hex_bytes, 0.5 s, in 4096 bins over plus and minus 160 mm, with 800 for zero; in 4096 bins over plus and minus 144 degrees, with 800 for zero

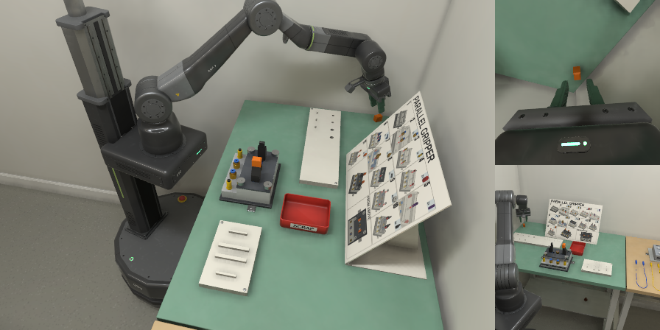R 467 706 1071, 36 92 14, -35 -1 94, 35. Base. Camera 774, 0 68 73, 100 1 0

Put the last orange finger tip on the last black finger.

7AC82E8F78007FA7F6AE7800800800
